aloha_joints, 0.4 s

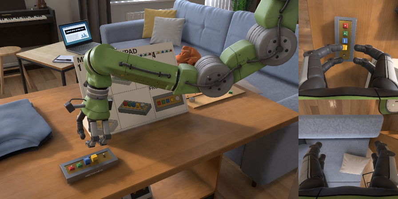R joints 60 66 -10 50 130 134 -20, 387 -733 208, 0 0 -100, 0 100 0, 126, tips 18 -74 147, 18 74 147, -18 74 147, -18 -74 147. L joints 60 -4 49 61 136 116 -98, 301 627 84, 1 21 -98, 100 3 1, 24, tips 18 20 131, 18 -20 131, -18 -20 131, -18 20 131. Torso joints 759. Base. Camera -363 841 574, 75 -48 -46, -53 -85 1
[1.048, -0.070, 0.849, 1.060, 2.366, 2.028, -1.707, 0.19, 0.018, 0.020, 0.131, 0.018, -0.020, 0.131, -0.018, -0.020, 0.131, -0.018, 0.020, 0.131, 1.052, 1.153, -0.175, 0.866, 2.275, 2.338, -0.348, 1.00, 0.018, -0.074, 0.147, 0.018, 0.074, 0.147, -0.018, 0.074, 0.147, -0.018, -0.074, 0.147, 0.759, 0.000, 0.000, 0.000]

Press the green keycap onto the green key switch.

[0.899, -0.283, 0.968, 1.205, 2.267, 2.199, -1.648, 0.19, 0.018, 0.019, 0.131, 0.018, -0.020, 0.131, -0.018, -0.021, 0.131, -0.018, 0.020, 0.131, 1.052, 1.154, -0.175, 0.866, 2.275, 2.338, -0.348, 1.00, 0.018, -0.074, 0.147, 0.018, 0.074, 0.147, -0.018, 0.074, 0.147, -0.018, -0.074, 0.147, 0.759, 0.000, 0.000, 0.000]
